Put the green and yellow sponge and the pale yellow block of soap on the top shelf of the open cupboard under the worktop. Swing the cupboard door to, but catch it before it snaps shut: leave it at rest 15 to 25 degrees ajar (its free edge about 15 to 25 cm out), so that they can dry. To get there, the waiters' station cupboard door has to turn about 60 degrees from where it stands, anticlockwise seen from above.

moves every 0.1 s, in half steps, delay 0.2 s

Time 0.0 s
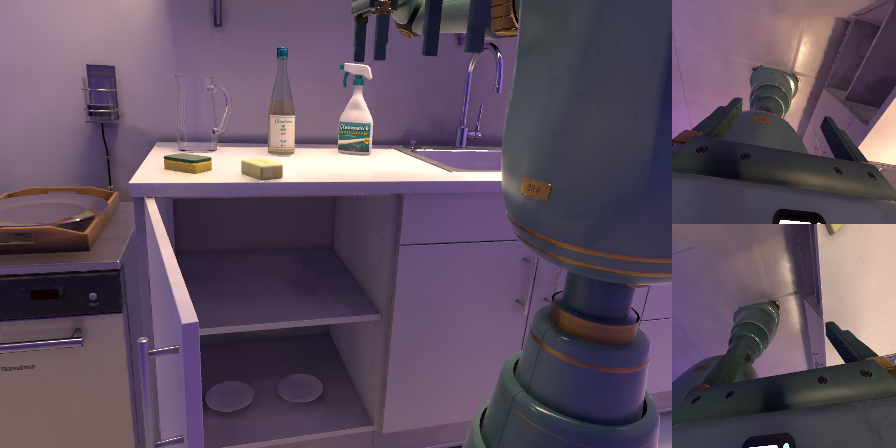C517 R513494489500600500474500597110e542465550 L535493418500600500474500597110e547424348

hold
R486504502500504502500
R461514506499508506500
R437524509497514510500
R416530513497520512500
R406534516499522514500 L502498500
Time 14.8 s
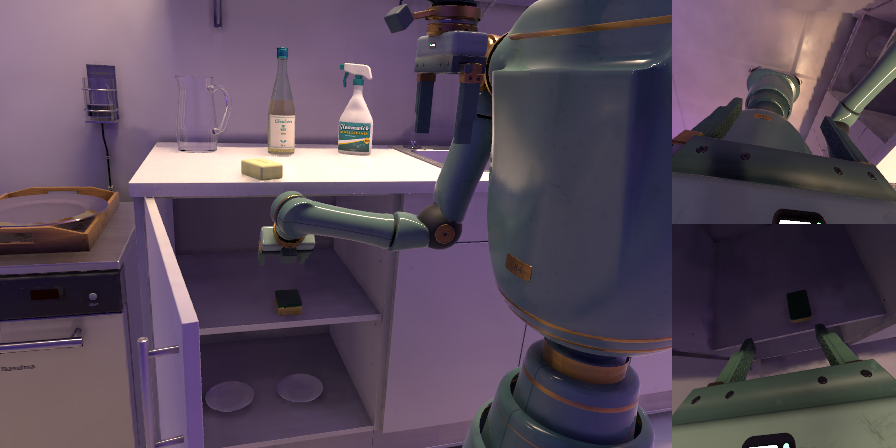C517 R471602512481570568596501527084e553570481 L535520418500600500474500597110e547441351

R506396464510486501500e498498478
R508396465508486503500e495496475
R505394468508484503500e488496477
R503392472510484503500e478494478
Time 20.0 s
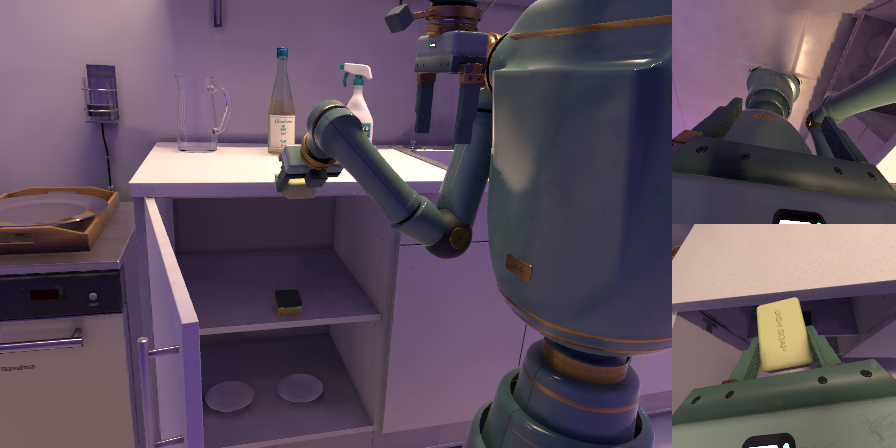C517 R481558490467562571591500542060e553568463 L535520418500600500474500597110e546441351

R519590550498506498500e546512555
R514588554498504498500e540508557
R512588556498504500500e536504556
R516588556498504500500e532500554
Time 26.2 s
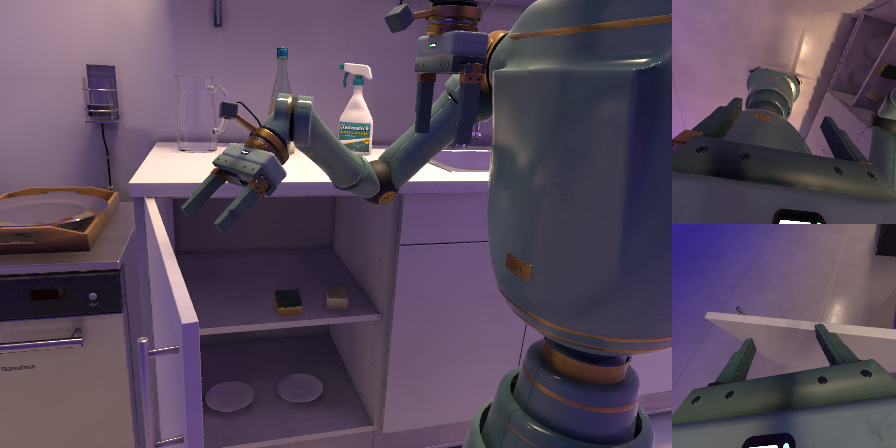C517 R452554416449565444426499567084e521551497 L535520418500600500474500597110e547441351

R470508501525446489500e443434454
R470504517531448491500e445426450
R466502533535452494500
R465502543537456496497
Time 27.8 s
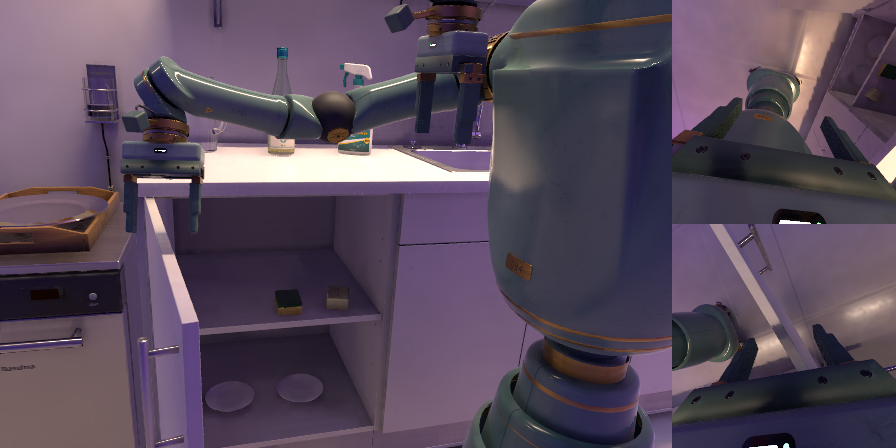C517 R437561420504593463401500489078e498519474 L535520418500600500474500597110e547441351

R502542502500500502466
R511522507500496500500
R523506512502492500464
R534500520502486502500
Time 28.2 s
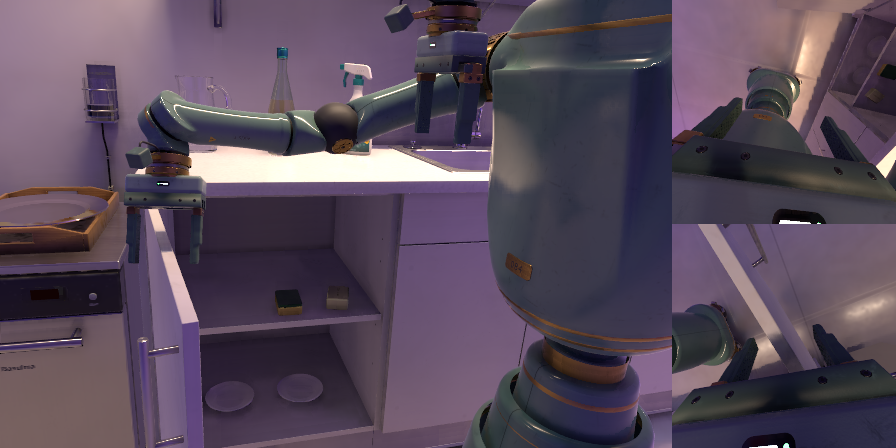C517 R437573420503593463401500490076e500524474 L535520418500600500474500597110e547441351

R547500529504482500497
R560500541504478500500
R569498552506472501500
R574500564506468501500
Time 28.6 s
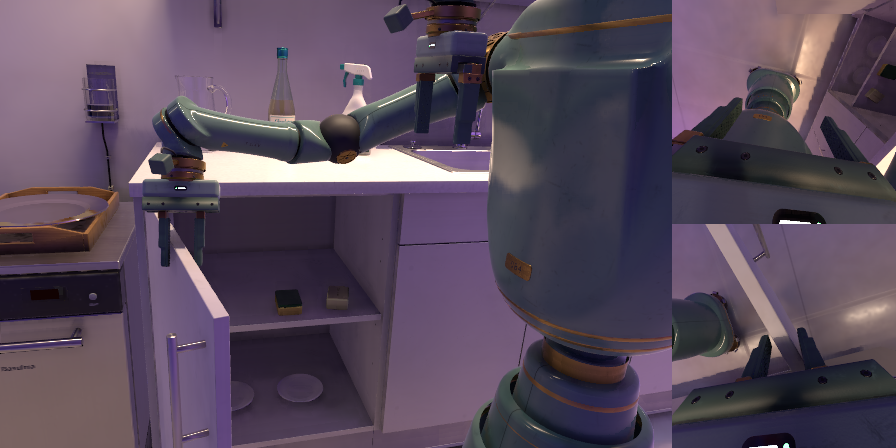C517 R444574425506594466402499480037e502530481 L535520418500600500474500597110e546441351

R573500570506466501500
R570498576506464501500
R568498580506464501503
R562500583506464503500
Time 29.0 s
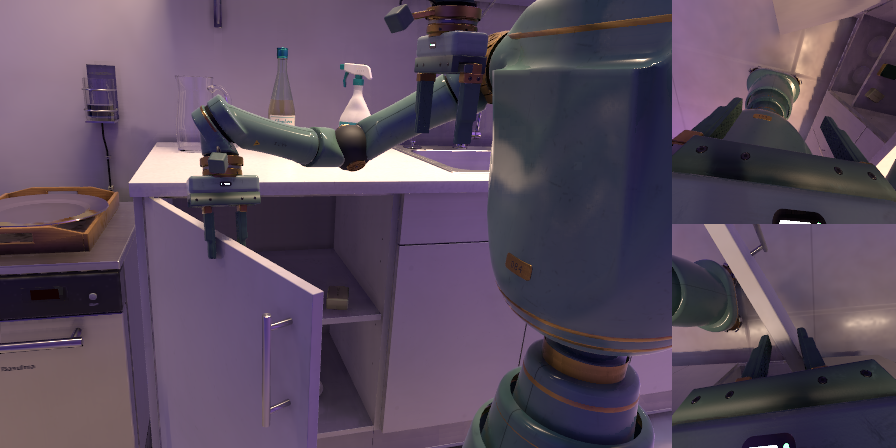C517 R460574437511595472409498458037e508535498 L535520418500600500474500597110e546441351

R555500586506464503495
R551498592506464503500
R544498595506464503500
R538498597506466503500
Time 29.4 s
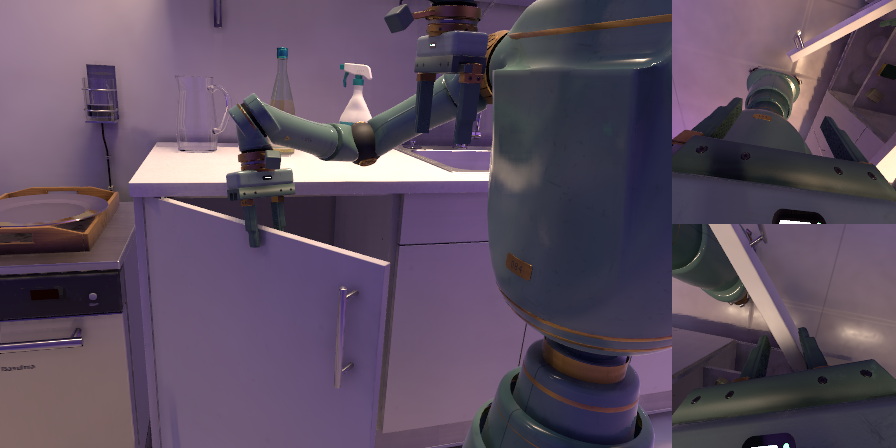C517 R473574455515597479424498436040e516535516 L535520418500600500474500597110e546441351

R532498596506466503500e544482561
R523498589504468504500
R516498580504472504500
R511498568504476502503
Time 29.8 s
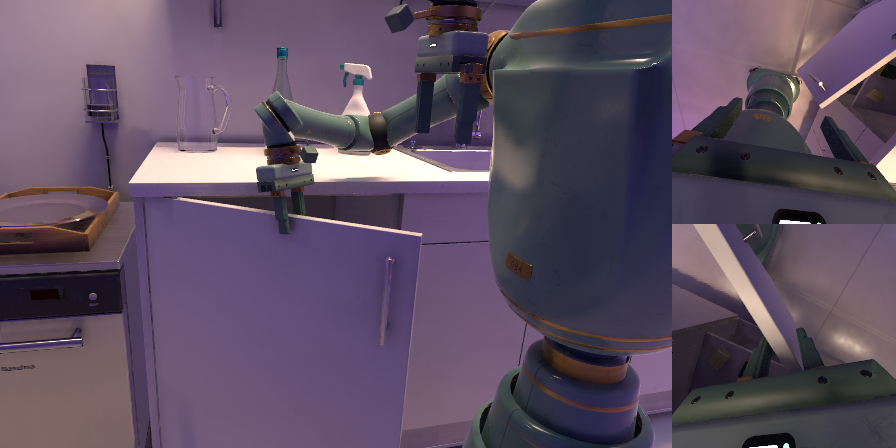C517 R482574476516598487443499418035e526531531 L535520418500600500474500597110e546441351

R508498553502482502500
R506500537502488502496
R504500523502492500500
R501498508500496500500
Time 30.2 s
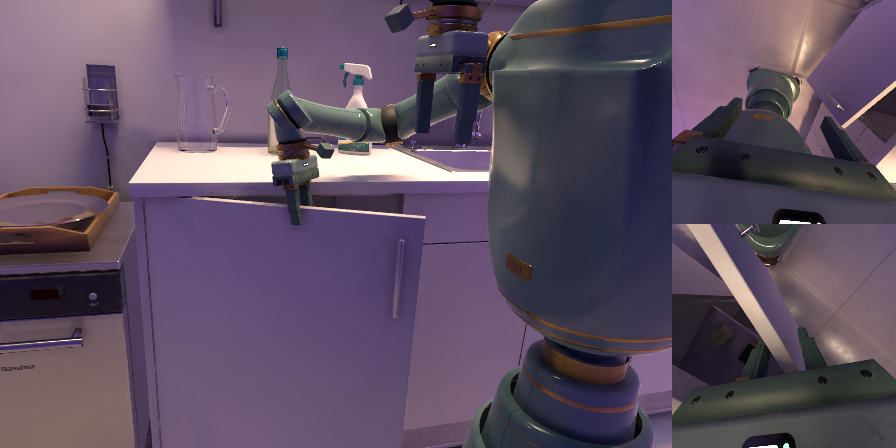C517 R485574491515599492459499409039e533526540 L535520418500600500474500597110e547441351

hold
hold
hold
hold
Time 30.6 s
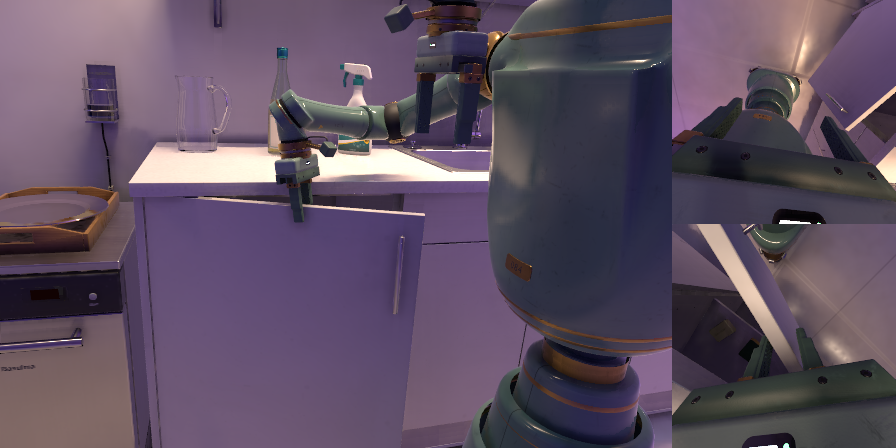C517 R485574494515599493463499407034e534525541 L535520418500600500474500597110e547441351

R502482500500500500534
R502464502502500500537
R502444500
R502428498
R502418500
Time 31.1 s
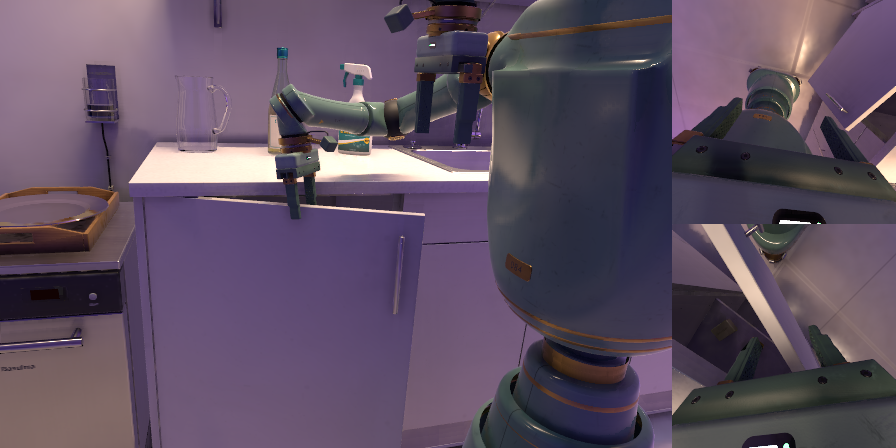C517 R485570494515599494463500407071e534523542 L535520418500600500474500597110e547441351

R502418502
R502432500
R502452500
R500474500
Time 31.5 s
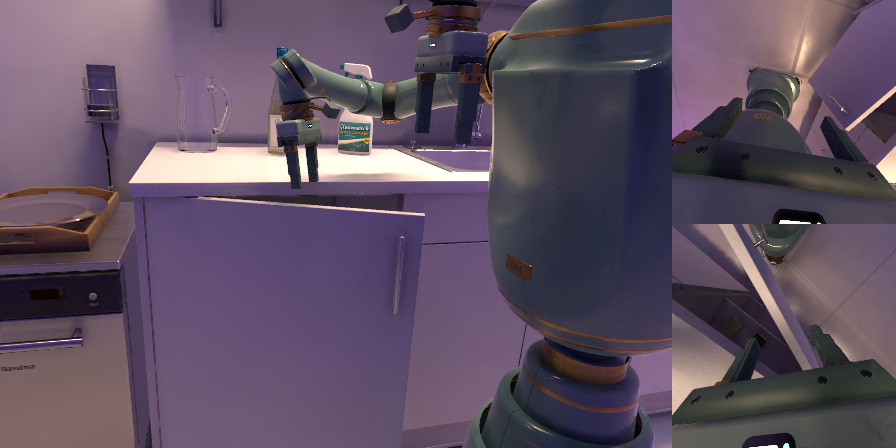C517 R485553494515599494463500407071e531513544 L535520418500600500474500597110e547441351

R500492500
hold
hold
hold
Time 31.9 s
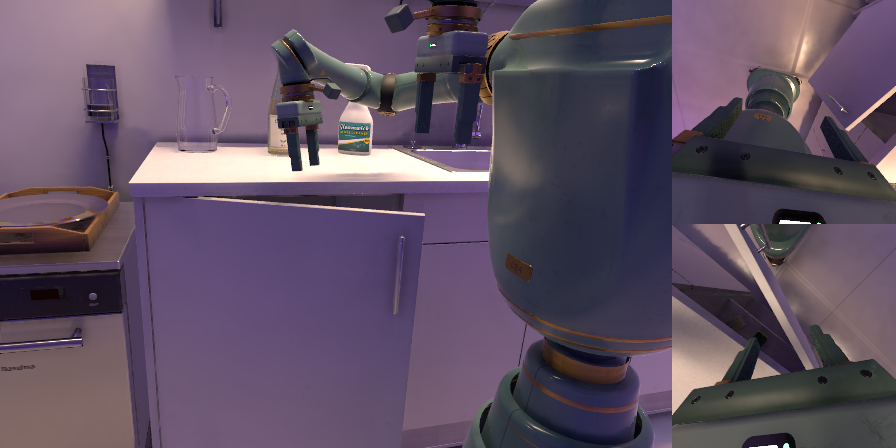C517 R485546494515599494463500407071e530509544 L535520418500600500474500597110e547441351

hold
hold
hold
hold
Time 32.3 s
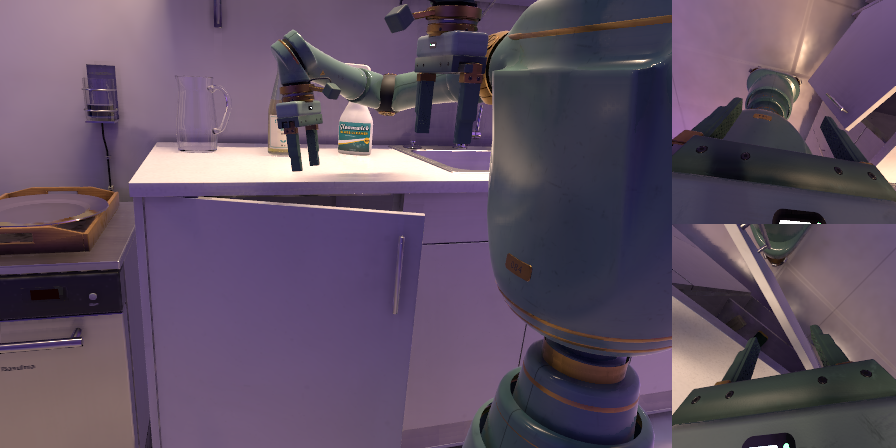C517 R485547494515599494463500407071e530509544 L535520418500600500474500597110e547441351

hold
hold
hold
hold
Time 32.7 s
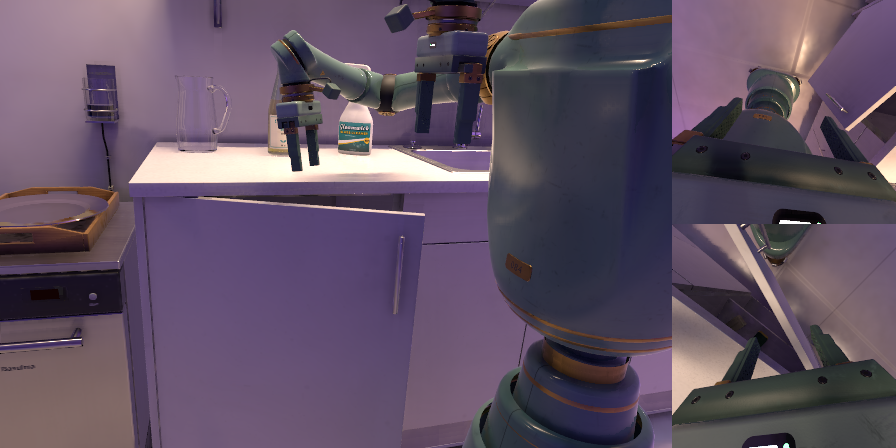C517 R485547494515599494463500407071e530509544 L535520418500600500474500597110e547441351

hold
hold
hold
hold
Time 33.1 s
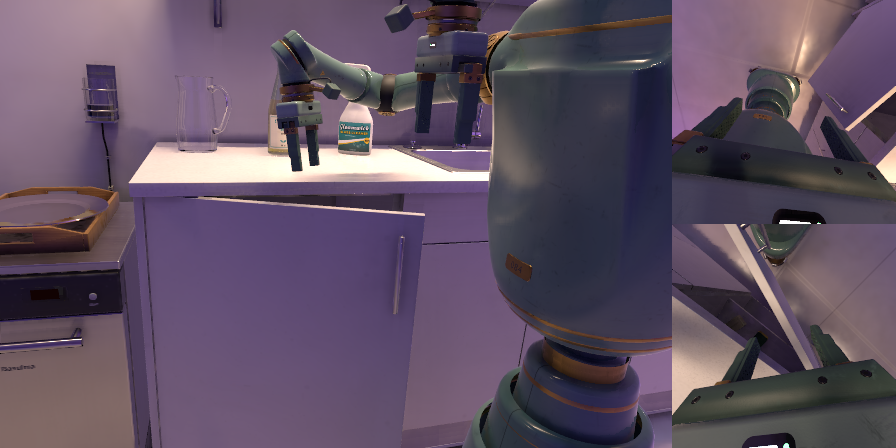C517 R485547494515599494463500407071e530509544 L535520418500600500474500597110e547441351

done
